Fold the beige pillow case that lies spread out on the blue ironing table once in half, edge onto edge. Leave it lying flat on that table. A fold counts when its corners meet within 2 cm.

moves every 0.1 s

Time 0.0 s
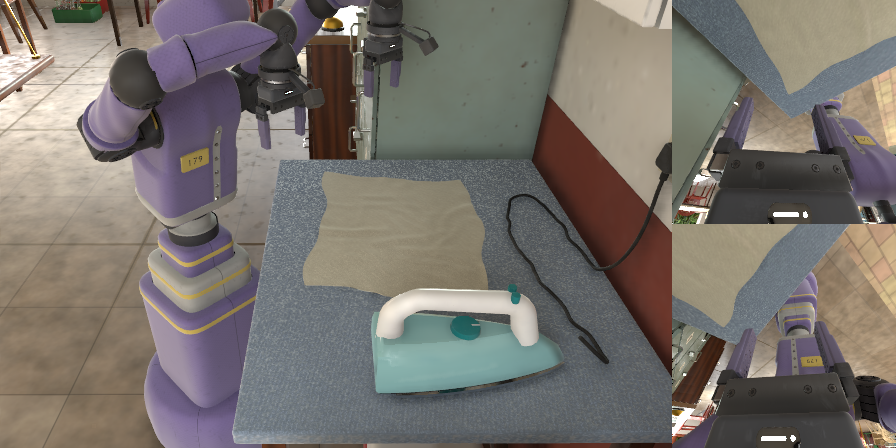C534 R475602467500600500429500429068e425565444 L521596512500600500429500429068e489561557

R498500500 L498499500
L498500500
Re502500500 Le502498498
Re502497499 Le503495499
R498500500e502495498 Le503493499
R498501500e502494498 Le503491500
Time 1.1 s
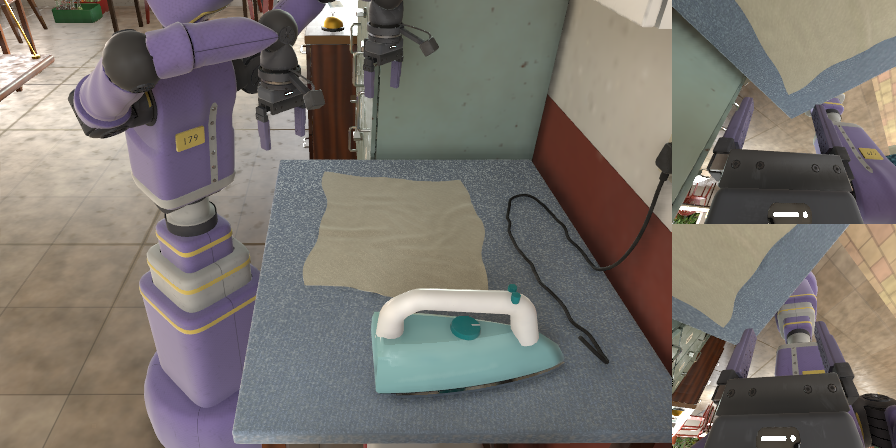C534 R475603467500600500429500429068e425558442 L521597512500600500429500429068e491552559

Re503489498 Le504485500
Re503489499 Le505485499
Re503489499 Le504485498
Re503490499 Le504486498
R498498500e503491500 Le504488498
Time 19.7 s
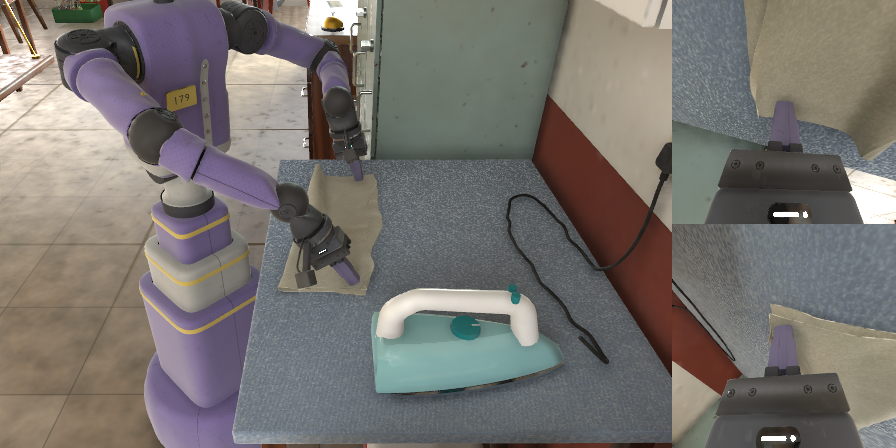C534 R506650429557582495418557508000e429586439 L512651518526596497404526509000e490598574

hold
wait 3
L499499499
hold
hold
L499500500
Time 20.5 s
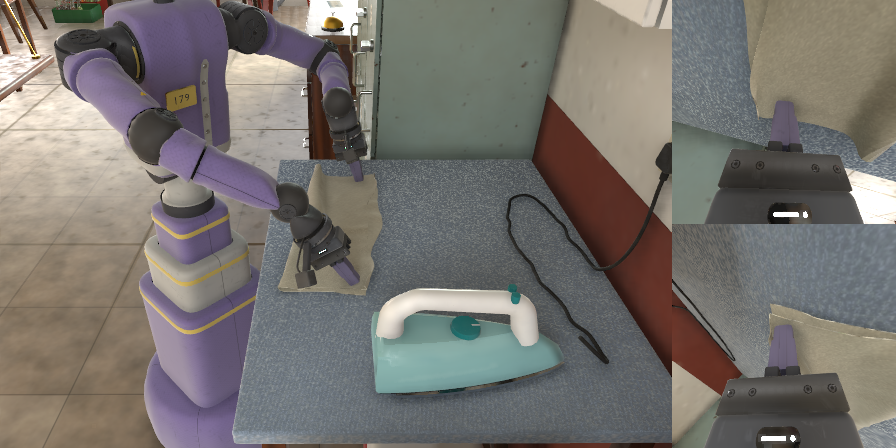C534 R506650429557582495418557508000e429586439 L512651518526596497404526509000e490598574

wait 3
L499500500
hold
L499500501
L500501501
L502500500
L504500500
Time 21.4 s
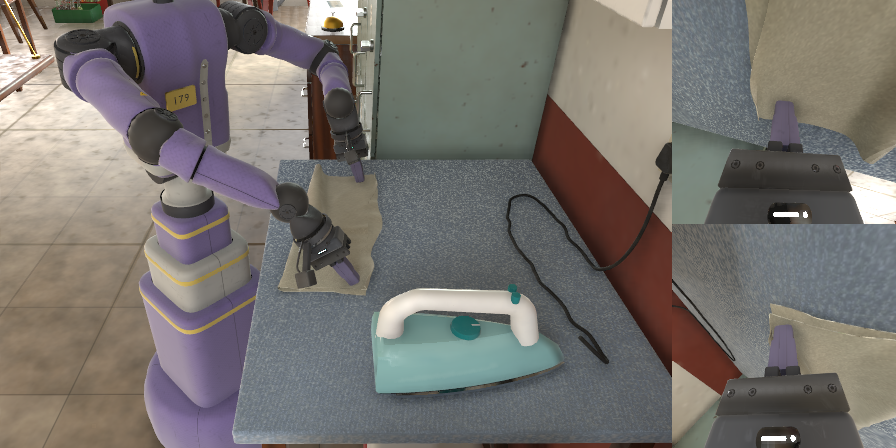C534 R506650429557582495418557508000e429586439 L512651517526596497404526509000e490599574

L505501500
L504500500
L503500501
hold
hold
hold
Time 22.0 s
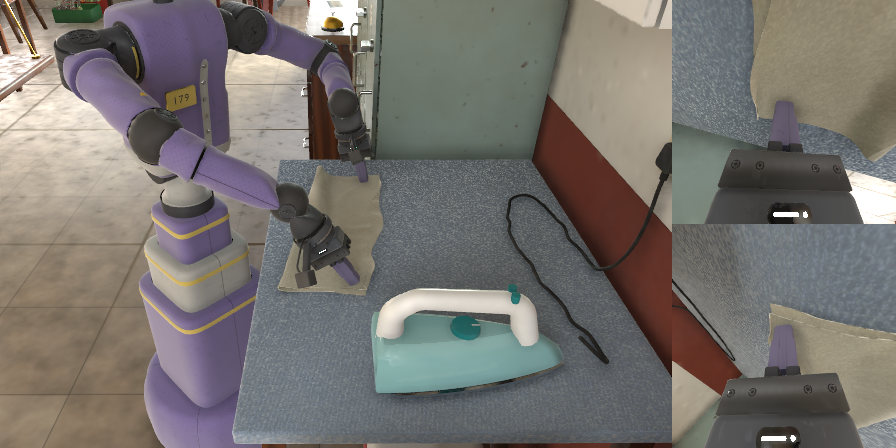C534 R506650429557582495418557508000e429586439 L514651517526597497404526509000e490599573

R497490501 L498490501
R495478501500500500524 L496479501500500500524
R492466502500500502500 L493467501
R489458502500500504500 L490459501
R487457502501500508500 L488458502
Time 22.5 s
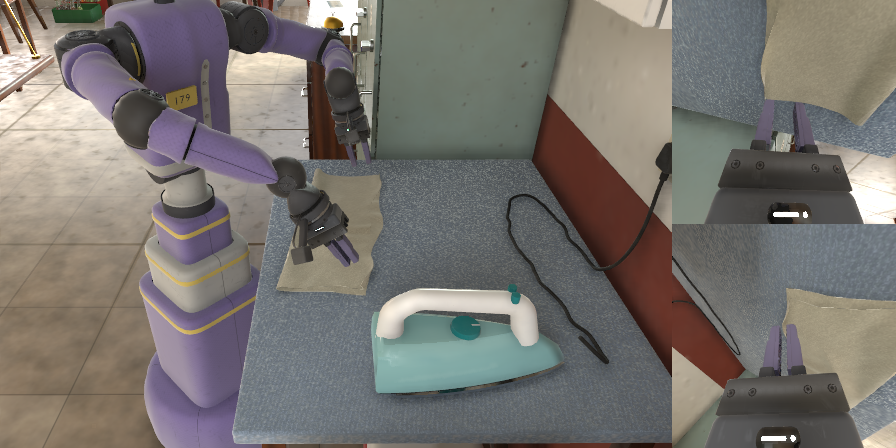C534 R504637429555584495417555508013e426575434 L512638517526596497404526509024e493591575

R487461502501500511500 L488462502
R489472502501500509500 L490473502
R492483502501500506500 L493484502
R495492501 L496492501
R498497500500500501500
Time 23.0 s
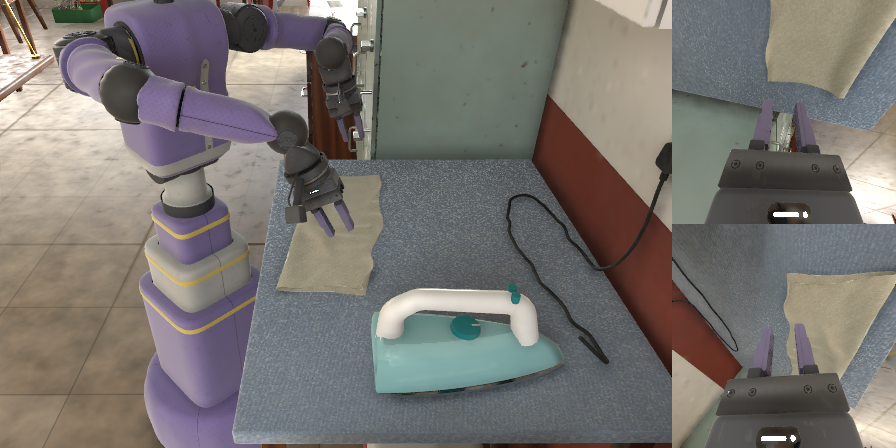C534 R500624430543590496410543508024e425567434 L508625518526596497404526509024e494586575

hold
hold
R500504500500500496476
R502510499500500492500
R505516497499500489500
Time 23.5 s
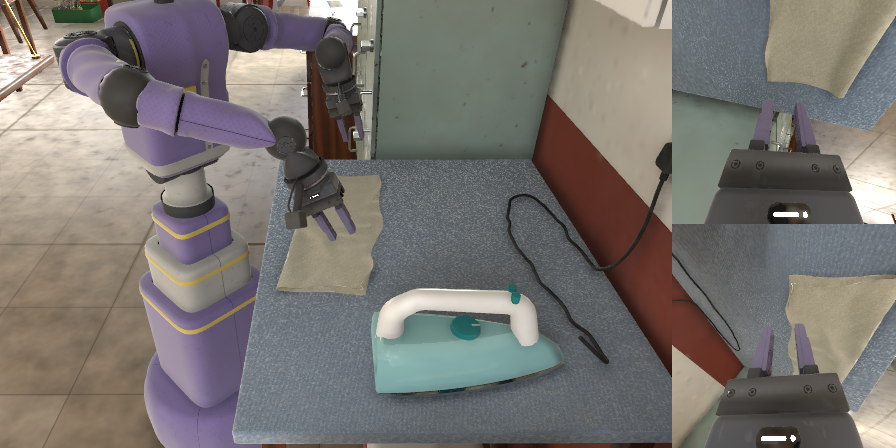C534 R501627429547588496412548509019e424569433 L508625518526597497404526509024e494586575

R506521496498500487500
R506524497498501487500
R505524498499501488500
R503524499499500490500
R501524499499500492500
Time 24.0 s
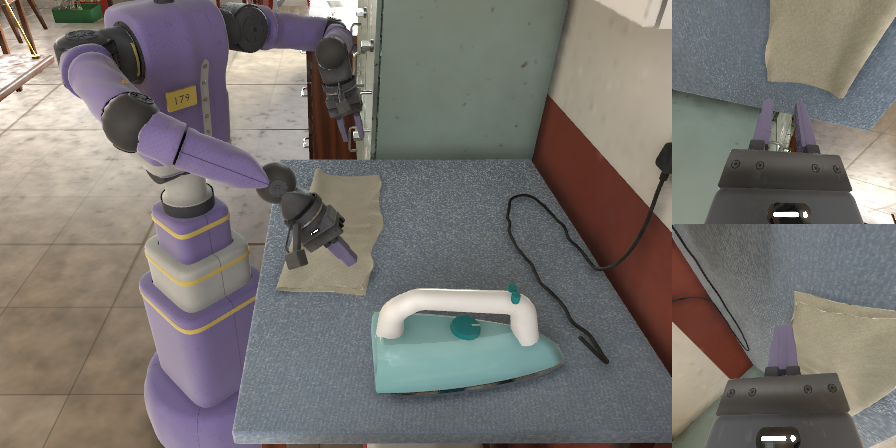C534 R505640427565576494425566508000e423579433 L508625518526597497404526509024e494586575

R500525500500500494500
R501524500500500496500
R509514498499500498500
R516504497499500499500
R514499498
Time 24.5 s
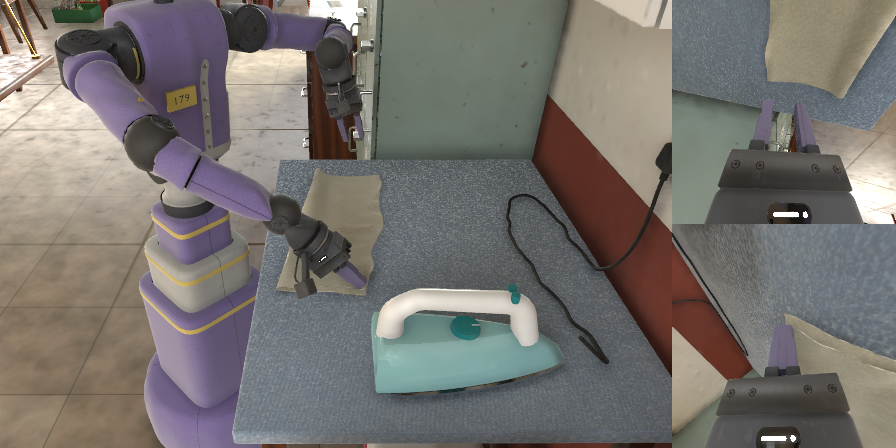C534 R511650426570571493429570507000e428589439 L508625518526597497404526509024e494586575

R507499499
hold
R498498501
hold
hold
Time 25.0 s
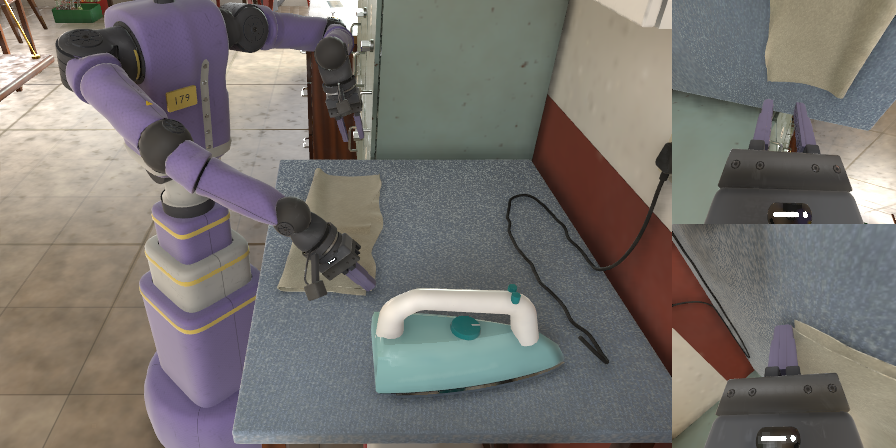C534 R513650425570571493429570507000e430592443 L508625518526597497404526509024e494586575

hold
hold
hold
R496497503
hold
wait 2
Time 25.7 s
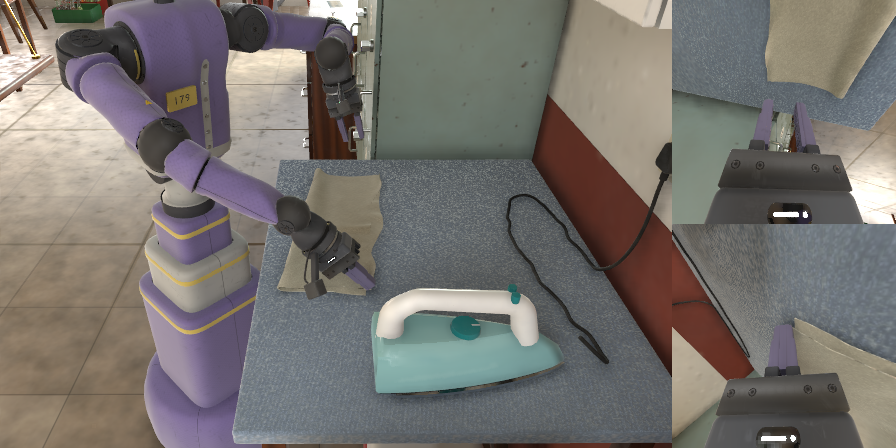C534 R513650425570571493429570507000e430591442 L508625518526597497404526509024e494586575

R495487502
R492476502500500500524e495474485
R487466503501500503500
R482459503501500507500
R479461503501500511500
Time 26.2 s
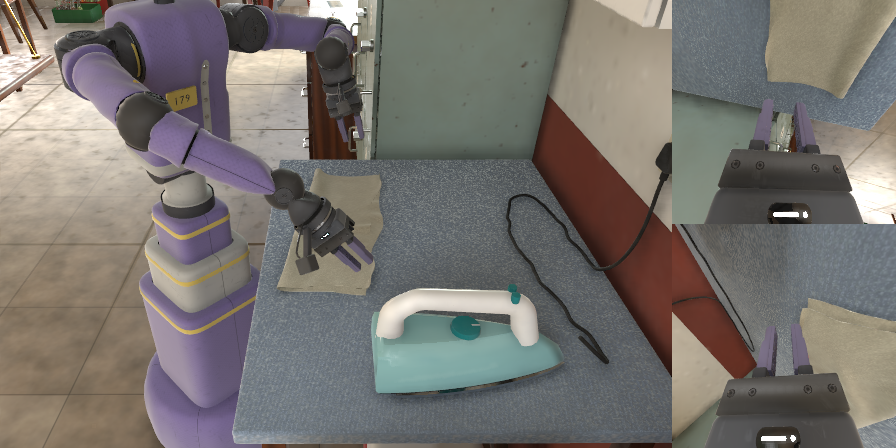C534 R510638426568573494427568507016e426576435 L508625518526597497404526509024e495586575

R478467504502500515500
R480475504502500516500
R483481504502500515500
R487488503501500512500
R491493502501499508500
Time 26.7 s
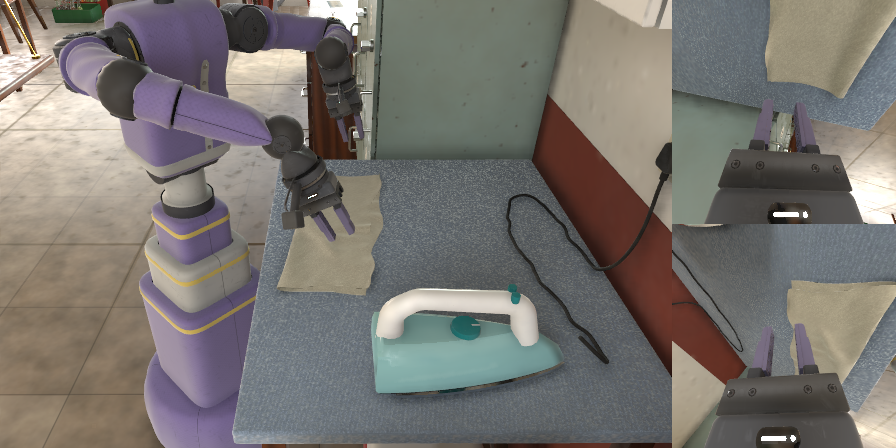C534 R500624427545589495411545509024e424565434 L508625518526597497404526509024e495586575

R494496501
hold
hold
R498499501
R499501502500500500476
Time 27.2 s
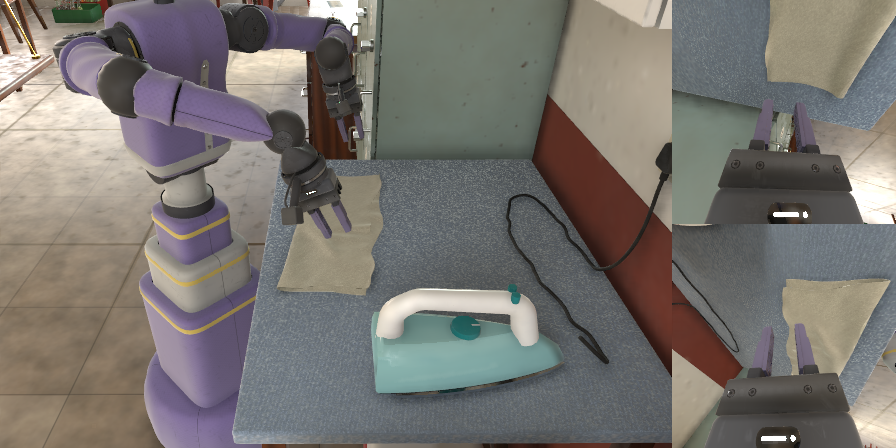C534 R499623427542591496410542509024e424564434 L508625518526597497404526509024e495586575

R502510503
R504521505
R506534508
R508543509
R506543507499501500500
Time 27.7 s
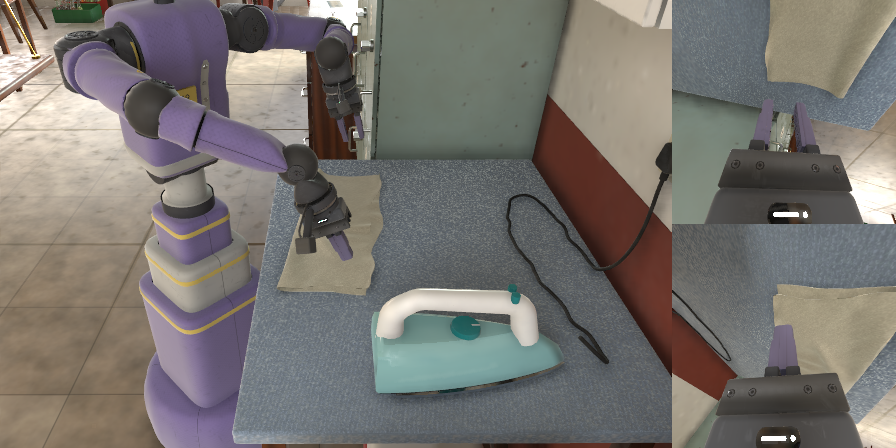C534 R503640430541591496409542509000e430574438 L508625518526597497404526509024e495586575

R502537505
R499525503
R498515502
R498506501
hold
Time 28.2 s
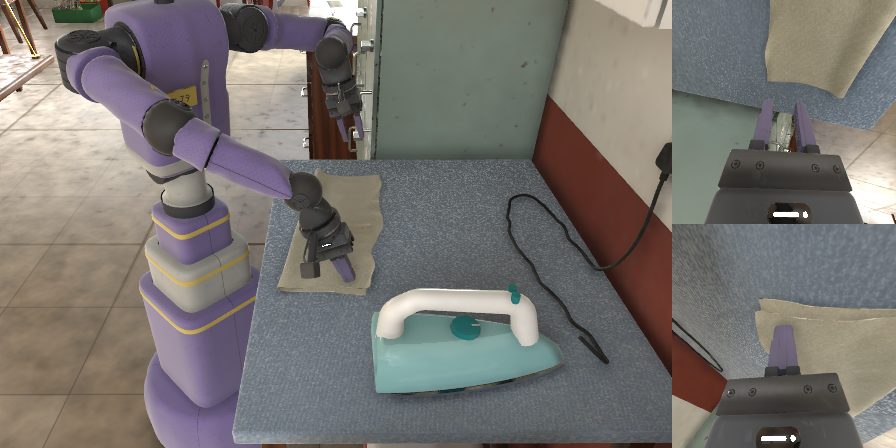C534 R504651431542591496410542509000e434584443 L508625518526597497404526509024e495586575

R497499501
hold
hold
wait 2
R498500501
R498500500
